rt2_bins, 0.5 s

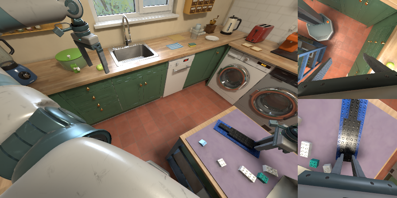R 577 -431 909, 0 0 -100, 97 -23 0, 30. L 400 543 1204, 0 0 -100, 0 100 0, 128. Base. Camera 120 40 1528, 54 32 -78, 51 -86 0

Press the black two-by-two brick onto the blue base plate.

0 126 128 123 128 128 128 255 128 128 128 128 128 128 0 128 128 128
